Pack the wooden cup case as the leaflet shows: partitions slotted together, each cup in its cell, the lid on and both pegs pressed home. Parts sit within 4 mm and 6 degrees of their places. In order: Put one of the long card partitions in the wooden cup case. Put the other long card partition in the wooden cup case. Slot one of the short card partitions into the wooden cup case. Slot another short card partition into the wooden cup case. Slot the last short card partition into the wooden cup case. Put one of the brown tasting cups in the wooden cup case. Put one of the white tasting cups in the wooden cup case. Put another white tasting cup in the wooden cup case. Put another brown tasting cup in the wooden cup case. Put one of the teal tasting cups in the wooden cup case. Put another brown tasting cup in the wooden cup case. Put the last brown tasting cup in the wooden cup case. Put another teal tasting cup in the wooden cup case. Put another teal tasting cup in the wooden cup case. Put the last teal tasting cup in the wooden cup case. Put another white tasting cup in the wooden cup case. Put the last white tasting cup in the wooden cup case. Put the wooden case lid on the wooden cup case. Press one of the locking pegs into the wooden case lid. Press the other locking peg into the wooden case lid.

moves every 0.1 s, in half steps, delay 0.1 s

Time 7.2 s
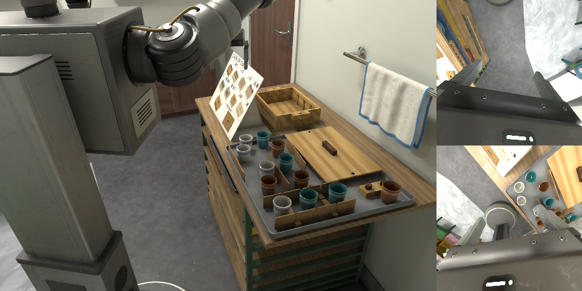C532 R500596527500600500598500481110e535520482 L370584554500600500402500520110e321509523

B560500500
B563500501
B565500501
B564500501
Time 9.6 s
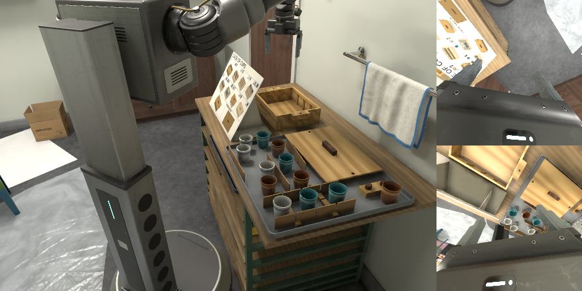C532 R552597550500600500583500445110e565520492 L443584624500600499417500556110e384509612

R497498502 L496500501 B500500478
hold
R494498505 L492500503
hold
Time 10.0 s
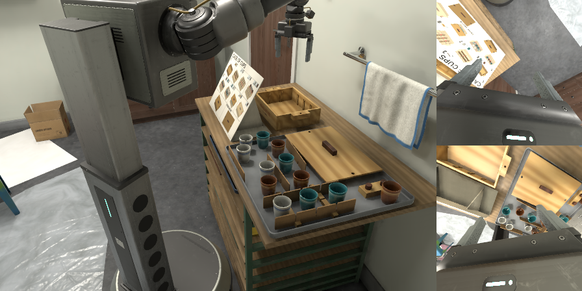C532 R558597540500600500579500439110e566520481 L454584622500600500421500562110e394509615

hold
hold
hold
hold
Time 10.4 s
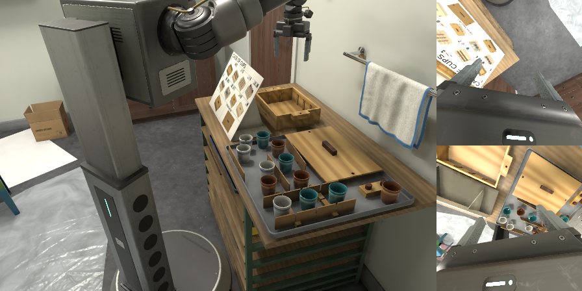C532 R557597541500600500579500439110e566520482 L453584623500600499421500562110e393509615

hold
hold
hold
hold
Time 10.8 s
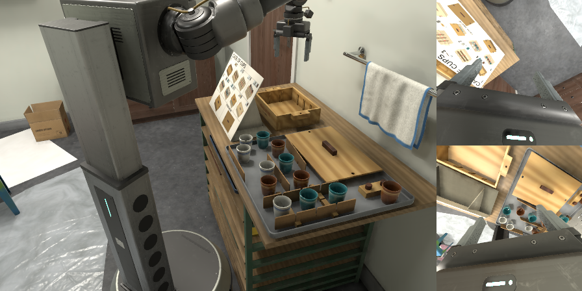C532 R557597541500600500579500439110e566520482 L453584623500600499421500562110e393509615

B500500498
B500500493
B500500486
B500500479
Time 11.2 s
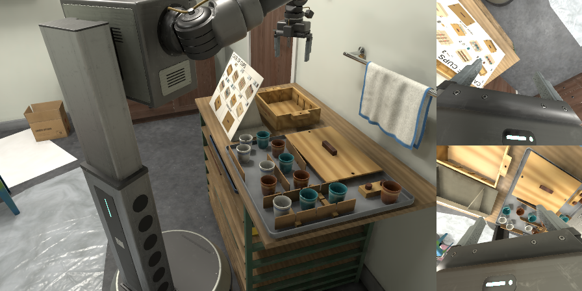C532 R558597540500600500579500438110e566520481 L454584623500600499422500562110e394509615

B500500473
R502500496 L503498497 B500500467
B500500462
L501500499 B500500456
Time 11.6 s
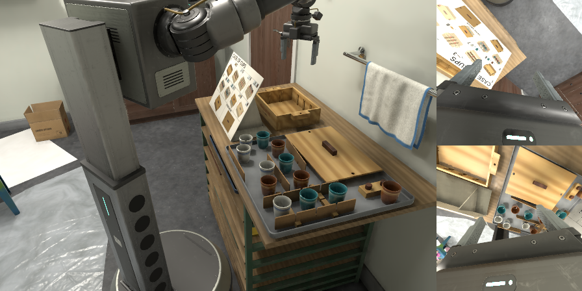C532 R562597529500600500573500432110e566520469 L466584619500600499427500568110e405509617

B500500450
R501500499 L501500499 B500500446
B500500441
B500500436
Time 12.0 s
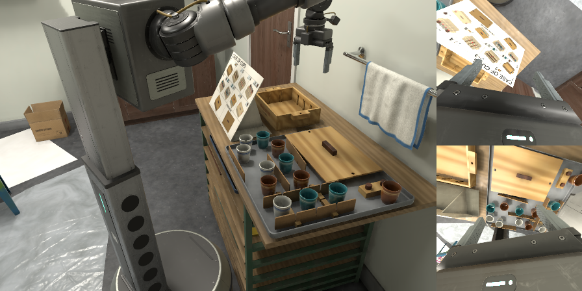C532 R569597507500600500563500422110e563520448 L487584611500600499438501578110e427509617

R500500497 B500500433
B500500428
L499498497 B500500426
B500500422
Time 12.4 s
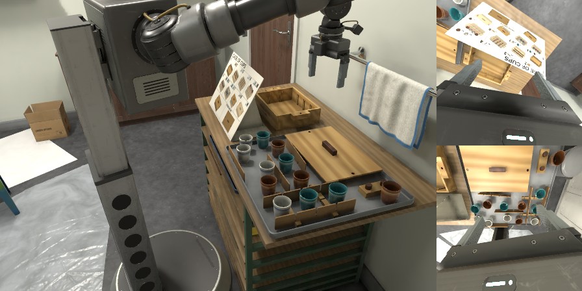C532 R572597476500600500545500411110e555520419 L513584594500600499455500589110e455509613

B500500420
R499500497 B500500419
B500500418
B500500417
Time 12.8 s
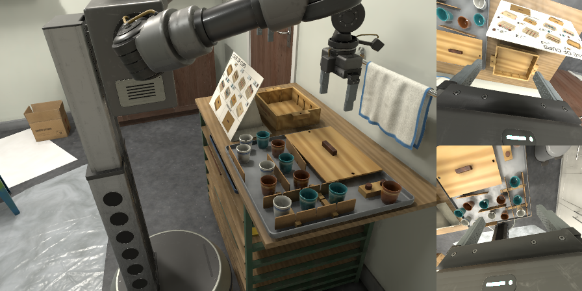C532 R567597439500600500522500403110e537520387 L539584568499600499478500598110e488509600

B500500416
L500500500 B500500416
B500500416
B500500419
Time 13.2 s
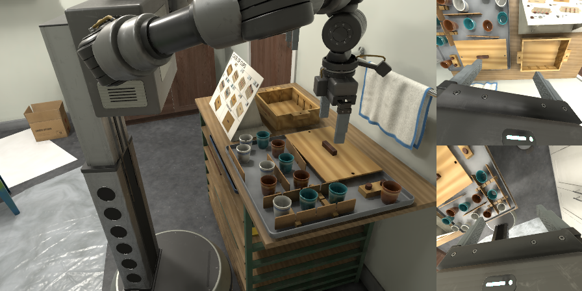C532 R553597402500600500497500400110e510520360 L558584534499600500504500600110e517509578

B500500420
B500500422
B500500424
B500500427
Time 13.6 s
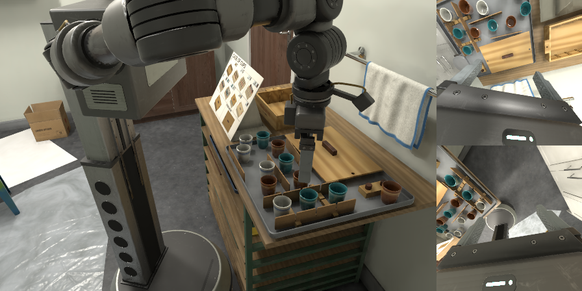C532 R531597372500600500472500404110e479520342 L568584499499600500528500596110e539509551

B500500431
B500500435
L499500503 B500500439
B500500444
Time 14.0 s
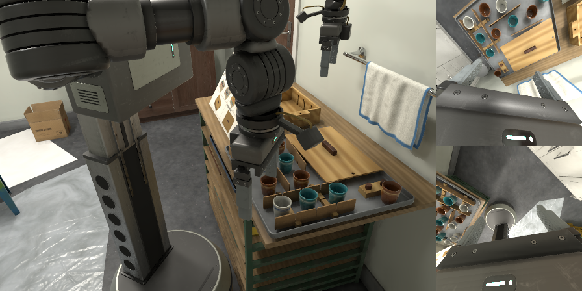C532 R506597351500600500453500412110e449520332 L570584466499600500548500588110e552509524

R501498502 B500500449
L499498503 B500500455
B500500460
R501500502 B500500467
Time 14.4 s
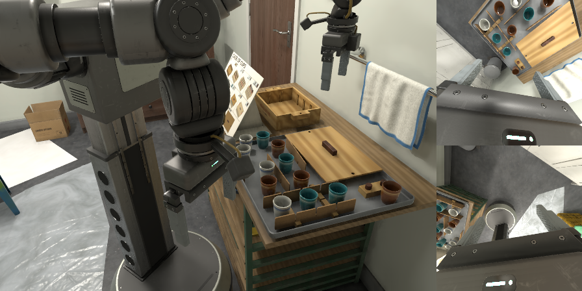C532 R485597338500600500439500421110e426520330 L566584443499600500561500579110e558509502

B500500472
B500500478
L503500503 B500500484
R503500503 L501500504 B500500491
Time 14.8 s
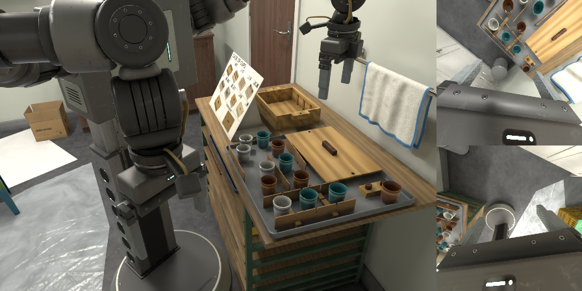C532 R472597333500600500432500426110e413520330 L563584430499600500568500573110e560509490

hold
hold
hold
E511501
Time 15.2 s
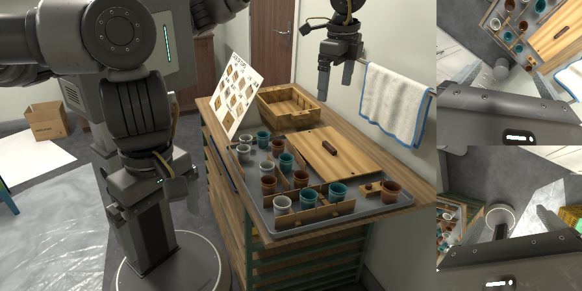C532 R470597333500600500431500428110e411520330 L562584428499600500569500572110e560509488

E534504
E567508
E599512
E624515
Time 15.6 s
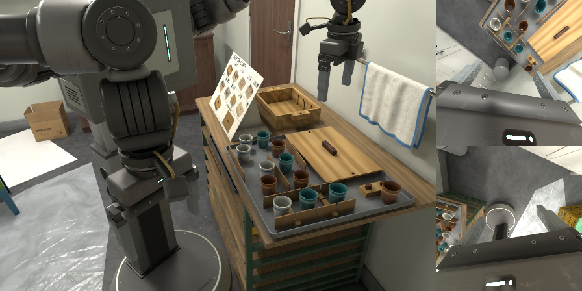C532 R470597333500600500431500428110e411520330 L562584428499600500569500572110e560509488

E637517
E638517
E624516
R498500500 E598512
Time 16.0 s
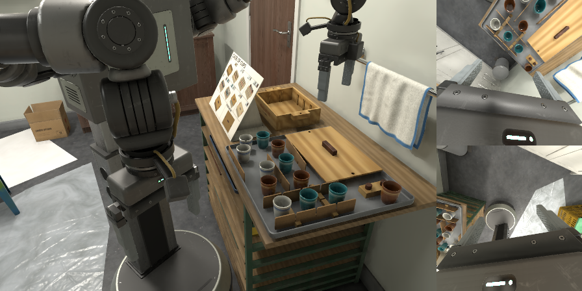C532 R470597333500600500431500427110e411520330 L562584428499600500569500572110e560509488

E564508
hold
hold
hold
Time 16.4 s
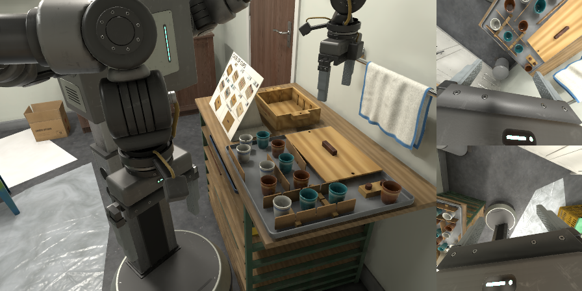C532 R470597333500600500431500428110e411520330 L562584428499600500569500572110e560509488

hold
hold
hold
L500506500500506500500
L499512502500510500494e498494501
